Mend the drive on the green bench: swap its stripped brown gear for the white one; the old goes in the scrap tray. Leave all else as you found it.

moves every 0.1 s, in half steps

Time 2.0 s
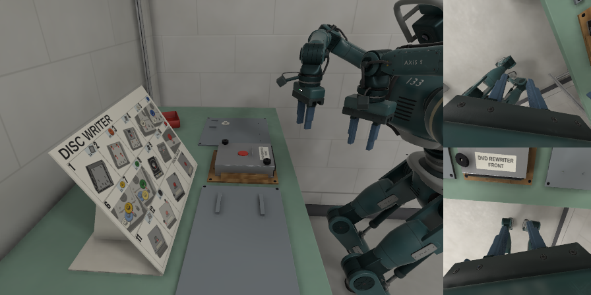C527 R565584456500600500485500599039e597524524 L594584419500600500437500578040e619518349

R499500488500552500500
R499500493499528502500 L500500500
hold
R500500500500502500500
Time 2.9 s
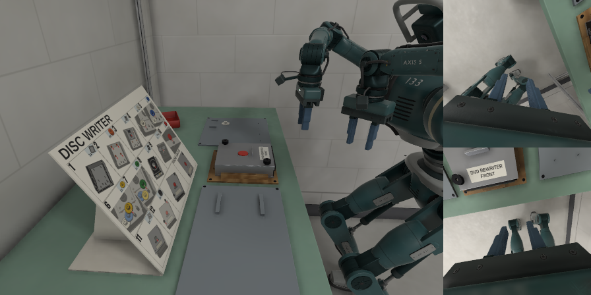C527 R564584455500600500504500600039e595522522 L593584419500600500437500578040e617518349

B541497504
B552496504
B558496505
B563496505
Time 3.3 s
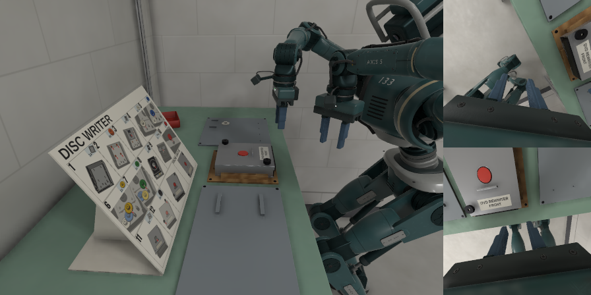C527 R543584458500600500502500600039e575522525 L572584422500600500436500577040e598518352

B562496505
B559496505
B552497504
B542497503
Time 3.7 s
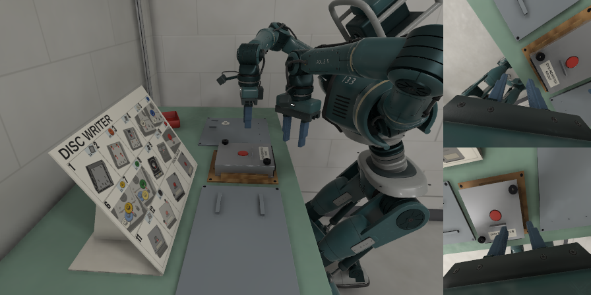C527 R518584460500600500501500600039e549522528 L548584426500600500435500576040e575518356

B529498502
B515499502
hold
hold
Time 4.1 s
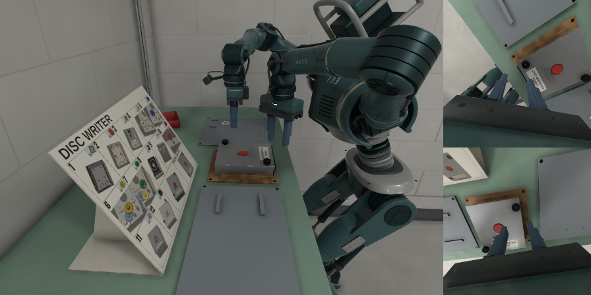C527 R509584461500600500500500600039e540522529 L540584426500600500434500575040e567518357

hold
hold
hold
hold
hold
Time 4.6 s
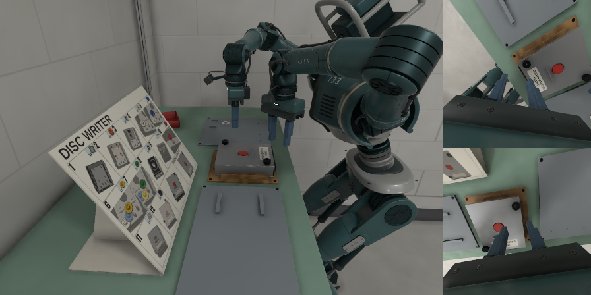C527 R510584461500600500500500600039e541522528 L540584426500600500434500575040e567518357

R496504500500512500496 L496504500500512500495
R491508500500526500500 L491508500500526500500
R486512502500538500500 L487512500500538500500
R483516503500548500500 L484514501500548500500
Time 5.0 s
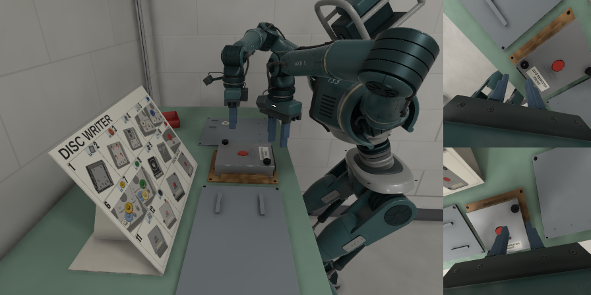C527 R508585461500600500517500599035e540522528 L539585426500600500448500585035e566519357

R483516503500554500500 L484514501500554500500
R483516503500556500500 L482514500500556500500
R481516502499554502500 L482516500502554501500
R481518502499552502500 L484516501502552501500
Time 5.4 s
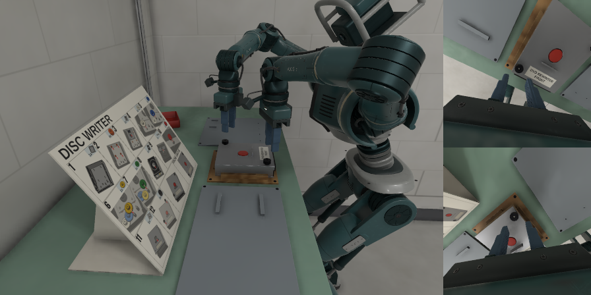C527 R504589462500600500554500584035e540523526 L535588427500600500485500599035e562521358

R484524501500546500500 L487522500500546500500
R488532501500536500500 L489530499500536500500
R493538501500522500500 L494540499500522500500
R499542502 L498542499e486520498
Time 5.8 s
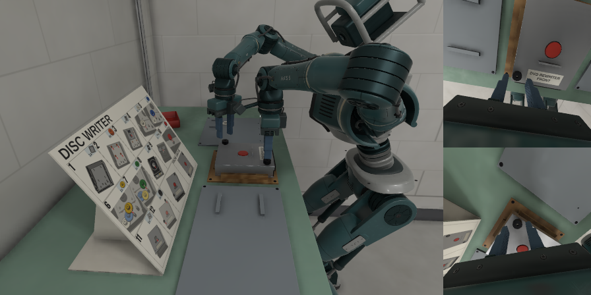C527 R502595462500600501575500567035e539525525 L532595427501600500512500599035e559524358

R500536500 L500536500
R500528500 L500526500
R500514500 L500514500
hold
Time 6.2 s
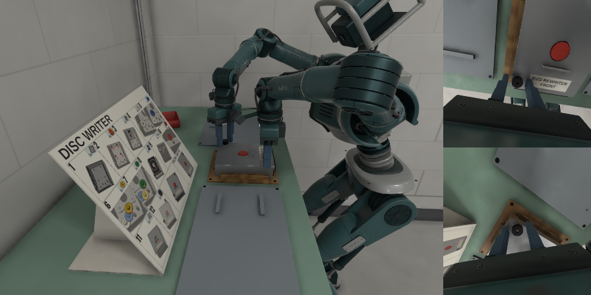C527 R502601462500600501575500566035e538527524 L532601427501600500512500599035e557527358

R500500500
hold
R500500500500500500476 L500500500500500500476
hold
hold
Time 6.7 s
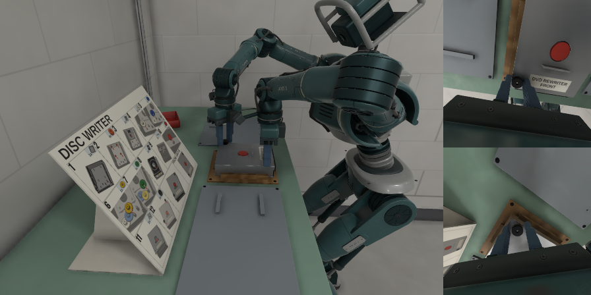C527 R502601462500600501575500566026e538527524 L532601427500600500512500599022e557527358

hold
hold
hold
R500500500500492500500 L500500500500492500500
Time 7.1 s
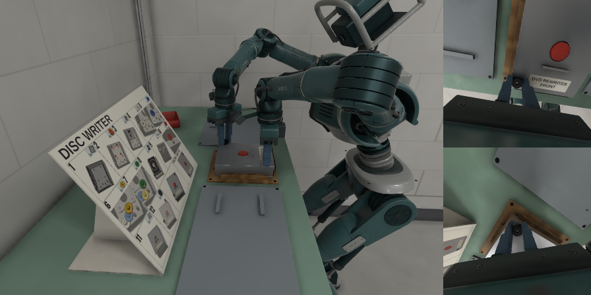C527 R502601462500600501574500567020e538527524 L532601427500600500512500599021e557527358

R500500500500454500500 L500500500500454500500
R500500500500414500500 L500500500500414500500
R500498500500394500500 L500500500500394500500
R500498500500392500500 L500500500500390500500e506484507
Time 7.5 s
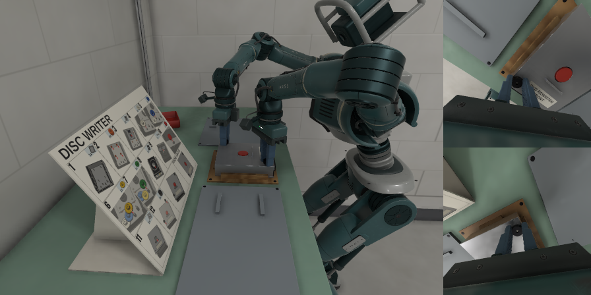C527 R502601462500600500522500598020e537530526 L532601427500600501452500588021e558524359

R500498500500390500500 L500500500498390499500
R500498500500390500500 L500500500498390499500
R502498501502390501500e496512505 L499500502498390499500e503480512
R502498501502390501500 L499500502498388499500
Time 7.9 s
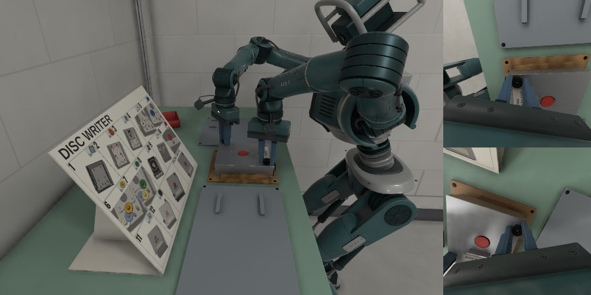C527 R502601462500600500454500589020e535534528 L532601426500600500407500536021e559520361

R502498501502388501500 L499500502498388499500
R501498503500388500500 L499500502498388499500
R499498502502388501500 L499500502500388500500
R498498504502390501500 L499500502500388500500e503488508
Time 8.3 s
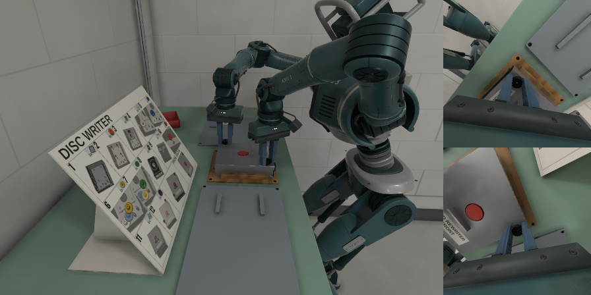C527 R502601462500600500402500518020e534538529 L533600426500600500415500448021e561514364

R498498504502390501500 L497500501500390500500e498498504
R498498504502390501500 L497500501500388500500e498502499
R498498504502390501500 L497500501500388500500e499500502
R496498503502388501500 L497500501498388499500e497502501
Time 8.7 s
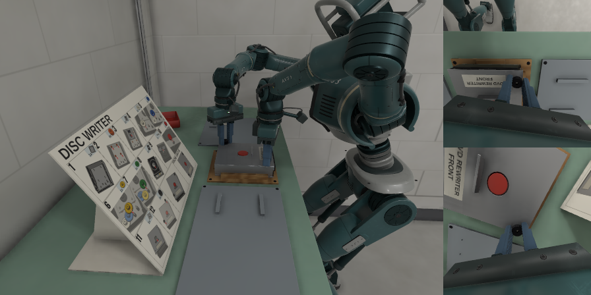C527 R502601462500600499419500441020e533541530 L533600427500600500479500402021e561514364

R496498503502390501500 L497500501498390499500e499500502
R496498503502390501500 L497500501500390500500e498502499
R496498503501390503500 L498500499499388502500e499498502
R496498500501388503500 L498500499498388499500e498500499
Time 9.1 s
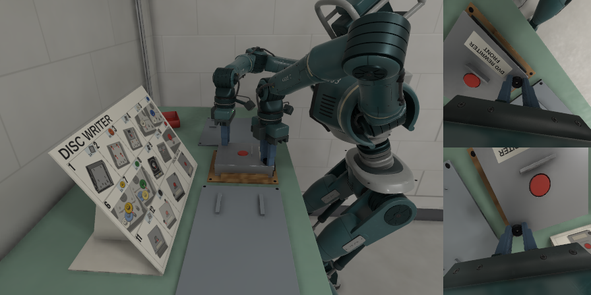C527 R503601462501600500487500401020e533544530 L533600427500600500557500418021e561514364

R496498500501390503500 L498500499498390499500e499500502
R496498500502390501500 L496500498498388499500
R496498498500390500500 L499500497498390499500
R496498498499398502500 L499500497498398499500
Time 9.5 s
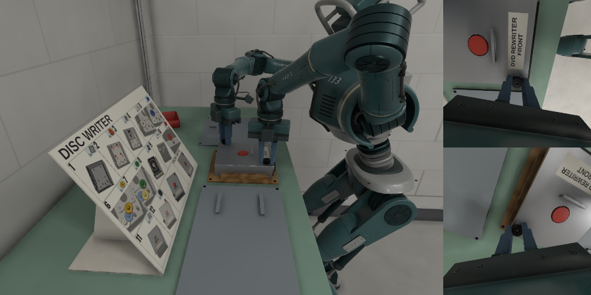C527 R502601463501600500562500421020e532546530 L533600427500600501599500483021e562511366

R496498498499434502500 L499500497498434499500e505484513
hold
L499500497498496499500
hold
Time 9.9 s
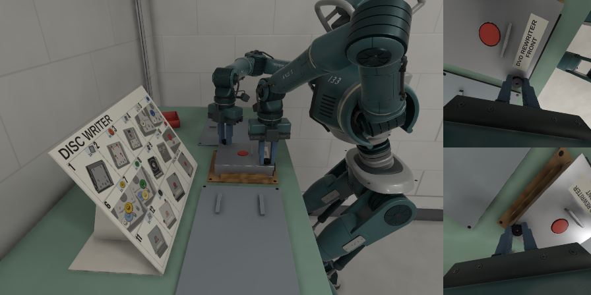C527 R502601462501600500576500436020e532547530 L532600427500600500600500504021e562509368

R496498498499508502510 L501500498498508499510
R496498498499546502508 L501500498500546500507
R500500500500586500500 L500500500500586500500
R503502499500606500500e503486499 L500500500500606500500
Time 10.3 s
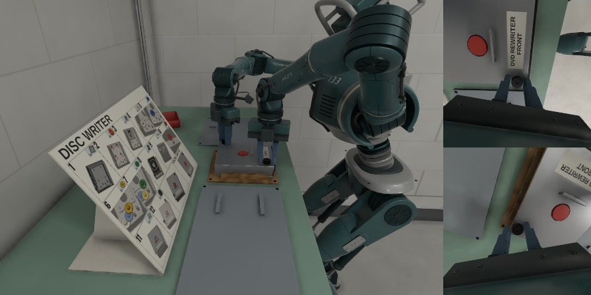C527 R502601462500600500544500410028e532546530 L532600427500600500593500463028e561511366

R501500498500610500500 L500500500500610500500
R501500498498612499500 L500500500500610500500
R500500500498612499500 L500500500500610500500e491530482
R499500502500610500500 L500500500500610500500
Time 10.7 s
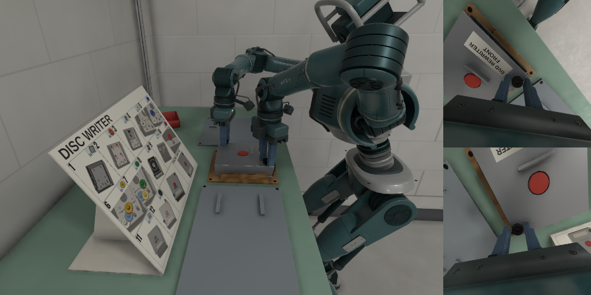C527 R502601462500600500465500406028e533544530 L532600427500600500538500407028e560517362

R500500500500612500500 L500500500500612500500
R500500500498612499500e504482497 L500500500500612500500
R500500500498610499500 L500500500500610500500
R500500500500610500500 L500500500500610500500
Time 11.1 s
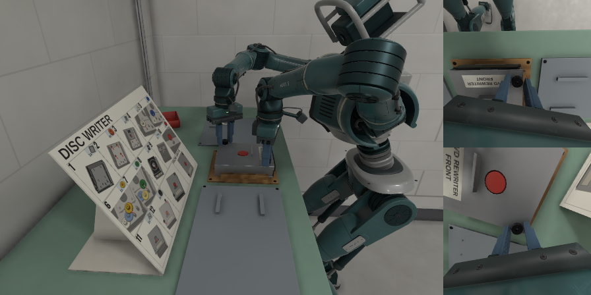C527 R502601462500600500408500461028e533541530 L532600427500600500459500409028e558522360

R501500498500610500500 L500502500501610498500e492524489
R500500500500610500500 L500500500501610498500
R500500500498610499500 L498500499502610501500
R499500502500612500500 L500500500502610501500
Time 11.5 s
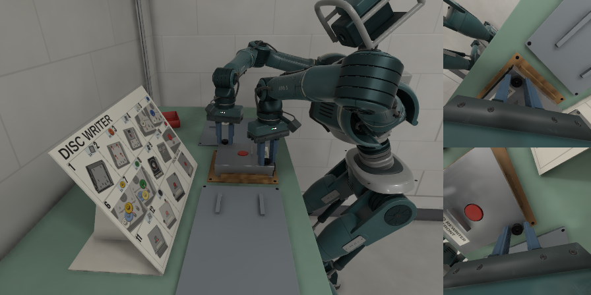C527 R502601462500600500408500540028e534538529 L532600427500600501405500467028e557526358

R499498502500612500500 L500500500500610500500e494518495
R500500500500610500500 L500500500500610500500
R500500500500610500500 L500500500500612500500
R500500500500610500500e508478493 L500500500502612501500
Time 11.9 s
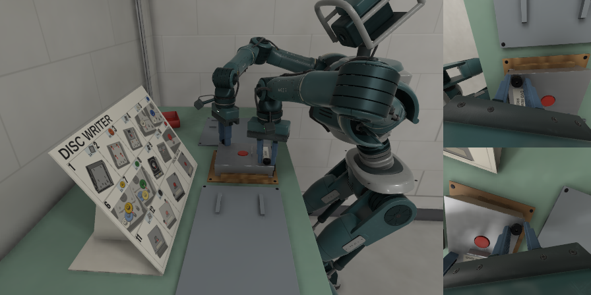C527 R502601462500600501466500594028e535535528 L532600427500600500411500546028e556529357

R500500500499612502500 L500500500502610501500e500500500
R500500500500612500500 L500500500500610500500
R500500500498610499500 L500500500500610500500
R500500500498610499500 L500500500502610501500
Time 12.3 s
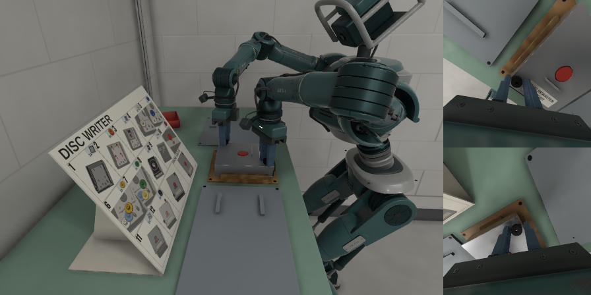C527 R502601462500600500545500589028e537530526 L532600427501600500472500596028e556530357

R500500500500612500500 L500500500502612501500e503498499
R500500500500610500500 L500500500500612500500
R500500500500610500500 L500500500500610500500
R500500500500610500500 L500500500502610501500
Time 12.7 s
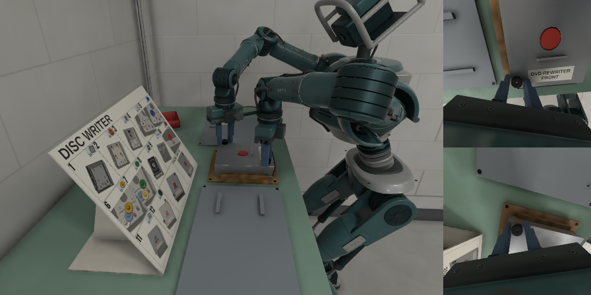C527 R502601462500600500596500529028e539526524 L532600427500600500550500587028e556530357

R500500500500604500500e515474483 L501500498502604501500
R499500502500566500500 L500500500500564500500
R500500500 L500500500500526500500
L500500500500504500500
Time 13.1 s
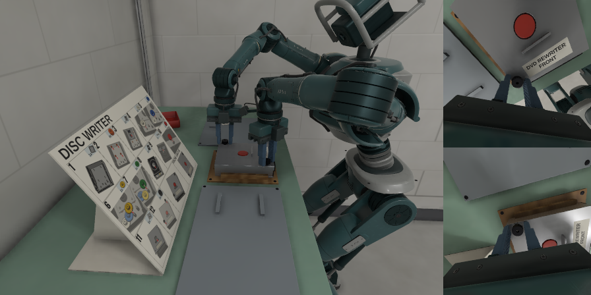C527 R502601462500600500599500490028e541522521 L532600427500600500580500560028e555531356

R500500500500500500500
hold
hold
R500500500500454500486 L500500500500456500487
R500498500500410500500 L500500500500410500500e503492504
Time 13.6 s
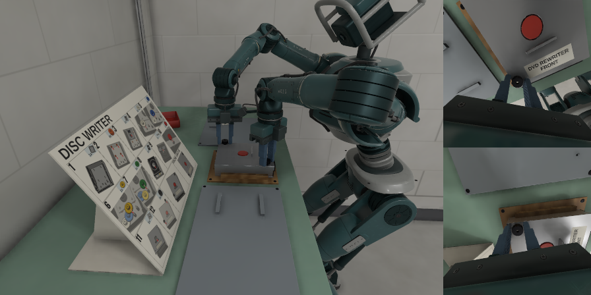C527 R502601462500600500599500511022e540523522 L532600427500600500565500576023e556531357

R500500500500392500500 L499500502500390500500
R500498500500390500500 L499500502500388500500e503490504
R500498500500390500500 L500500500498390499500
R500498500500388500500 L500500500498390499500
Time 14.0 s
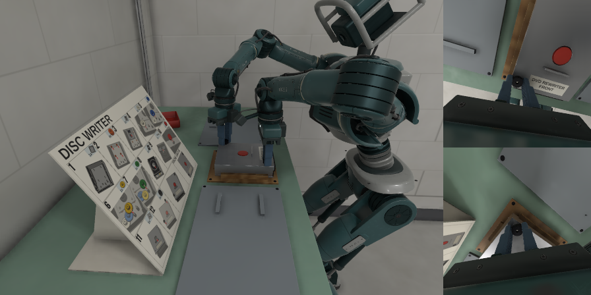C527 R502601462500600500561500579021e538528525 L533600427500600500490500600021e556528357

R500498500502388501490 L500500500498390499490e502486505
R500498500502390501500 L500500500500390500500
R500498500500390500500 L500500500498388499500
R500498500500392500500 L500500500498390499500
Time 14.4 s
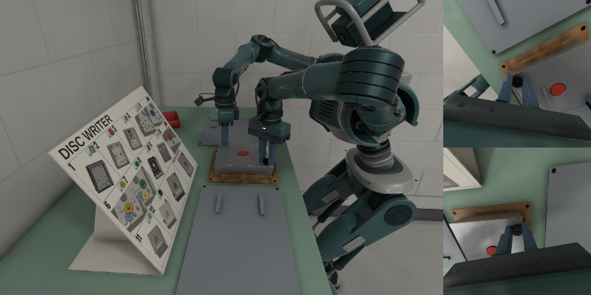C527 R502601462500600500495500600020e536533527 L532600427500600501428500569020e557525359

R500498500500392500500 L500500500498390499500e503484508
R500498500500390500500 L500500500498390499500
R500498500502390501500 L500500500498390499500
R499498502502392501500 L500500500498392499500
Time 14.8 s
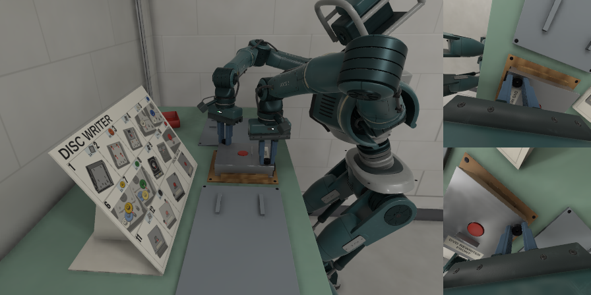C527 R502601462500600500419500559020e534537529 L532600427500600501401500486020e559521360

R499498502502390501500e498510504 L500500500498390499500e506480511
R499498502502390501500 L500500500498388499500
R499498502502390501500 L500500500498390499500
R499498502500390500500 L500500500498392499500
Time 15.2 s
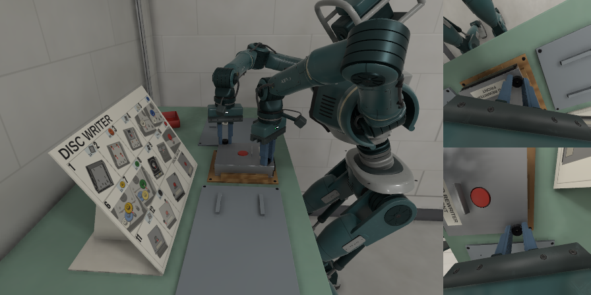C527 R502601462500600500402500482020e534540529 L532600427500600500441500419020e560516363

R499498502499390502500 L500500500500390500500e503488508
R499498502499392502500 L500500500500390500500e500498500
R497498501501390503500 L501500498500390500500e499502497
R497498501501390503500 L500500500500390500500e500500500
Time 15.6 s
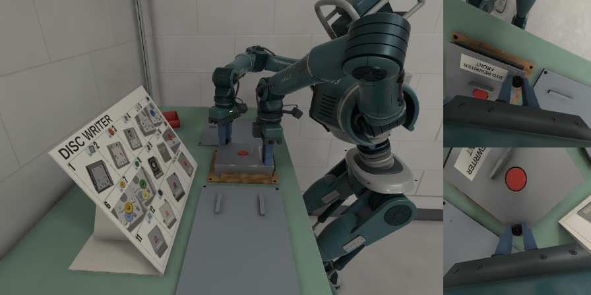C527 R502601462501600499445500417020e533543530 L532600427499600500517500402020e561514364

R497498501501390503500 L500500500498388499500e498502499
R497498501501390503500 L500500500498390499500e500498500
R498498499501390503500 L500500500500390500500e500500500
R498498499500390500500 L500500500500390500500e502498501
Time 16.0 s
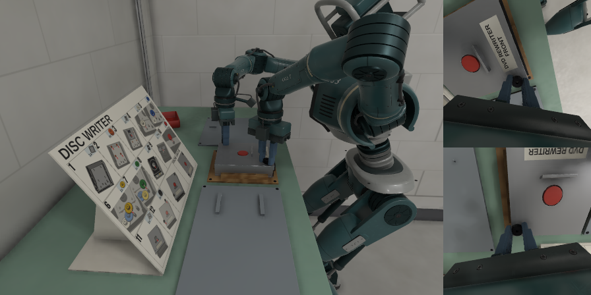C527 R502601462500600500521500402020e532545530 L532600427500600500583500445020e561514364

R498498499500390500500 L500500500500390500500
R498498499499398502500 L500500500500396500500
R498498499499434502500 L500500500501434498500
R499498497499476502500 L500500500501476498500
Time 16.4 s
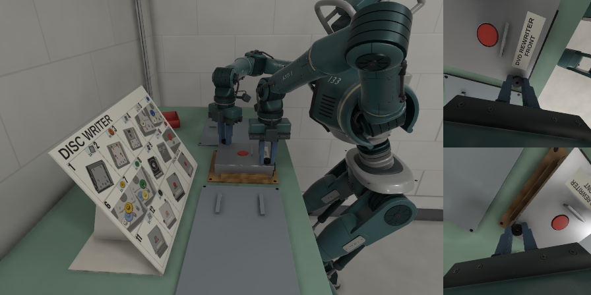C527 R502601463501600500572499431020e532547531 L532600427500600500600500500020e562510367

hold
hold
R499498497500544500510 L500500500500546500510
R499498497500590500507 L500500500500590500508e487528481
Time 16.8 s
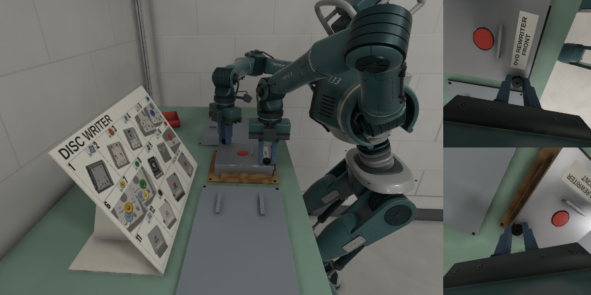C527 R502601462501600500557500418027e532547530 L532600427500600500598501479028e562511366

R499498497500610500500 L500500500500608500500
R500502500500610500500 L498500499500610500500
R500502500500610500500e504484497 L500500500500610500500
R500500500500608500500 L500500500500608500500
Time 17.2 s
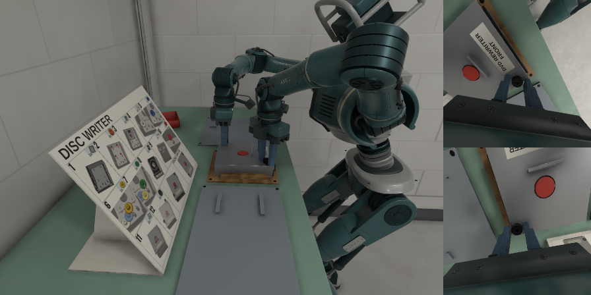C527 R502601462500600500479500402027e533544530 L532600427500600500553500416028e560517362

R501500498498610499500 L501502498500612500500
R500500500498610499500 L500500500500610500500e492526485
R500500500500612500500 L500500500500612500500
R500500500500610500500 L500500500500610500500
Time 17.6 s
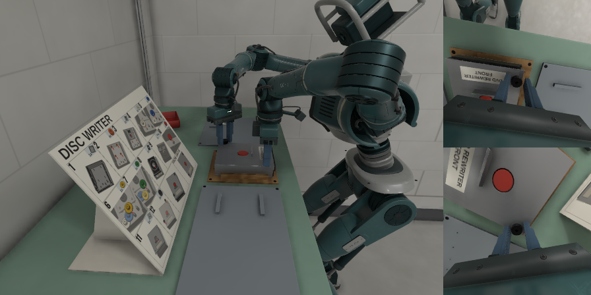C527 R502601462500600500415500447027e533542530 L532600427500600500475500403028e558522360

R500500500500608500500 L500500500500610500500
R500500500498608499500 L500500500500610500500e495522491
R500500500498610499500 L500500500500610500500
R499500502500610500500e505480498 L500500500500610500500
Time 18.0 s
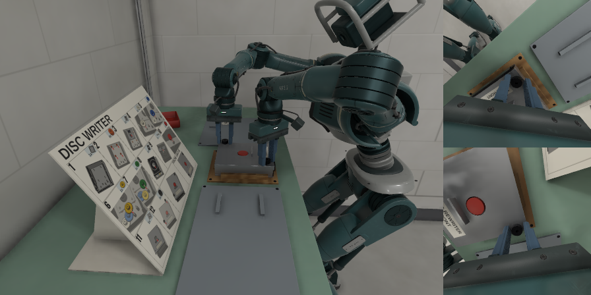C527 R502601462500600500403500524027e534540529 L532600427500600500413500451028e557526358

R500498500500610500500 L500500500500610500500
R502500501500610500500 L500500500500610500500e494518493
R500500500500610500500 L500502500500610500500
R500500500500610500500 L500500500503610499500
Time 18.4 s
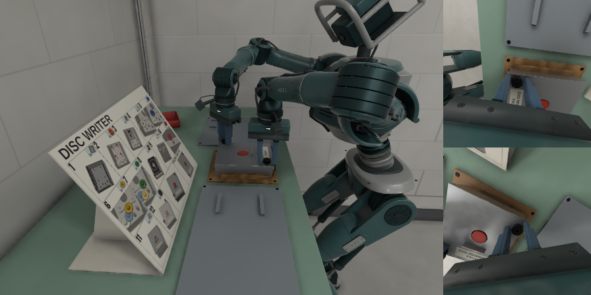C527 R502601462500600500450500586027e535535528 L532600427500600500404500529028e556529357

R500500500500608500500 L500500500501610498500e502496501
R500500500500610500500 L500500500500612500500
R500500500498608499500e509476491 L500500500501610503500
R500500500498610499500 L500500500502610501500e501502498
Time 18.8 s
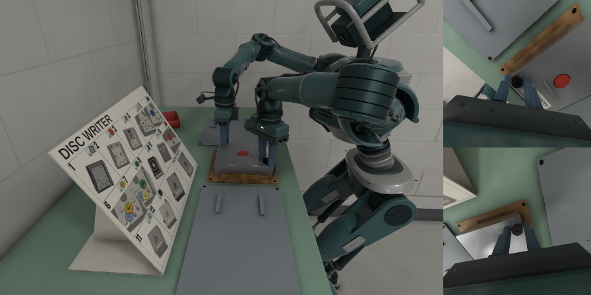C527 R502601462500600500527500596027e536531527 L532600427500600500455500589028e556530357

R500500500500610500500 L501500498500610500500
R500500500500610500500 L500498500500610500500
R499498502500610500500 L500500500500610500500
R500500500500610500500 L500500500502610501500e503490504
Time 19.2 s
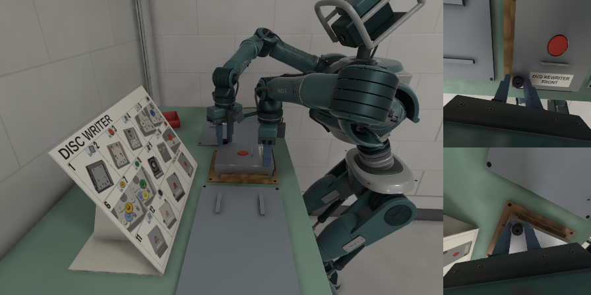C527 R502601462500600500588500547027e538527524 L532600427500600500533500594028e556530357

R500500500500608500500 L500500500502610501500
R500500500500602500500 L500500500500604500500
R500500500500564500500 L500500500500564500500
L500500500500526500500
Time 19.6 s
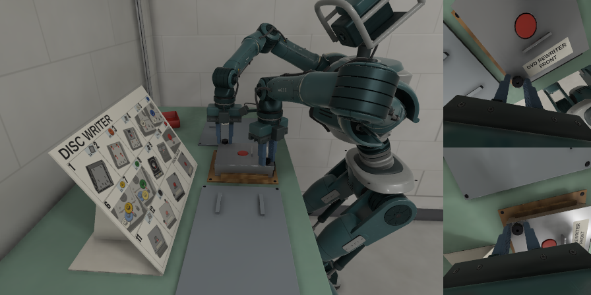C527 R502601462500600501599500490027e540523522 L532600427500600500580500560028e556530357

R500500500500504500500 L500500500
hold
hold
R500500500500454500487 L500500500500454500486
R500500500500410500500 L500500500500410500500
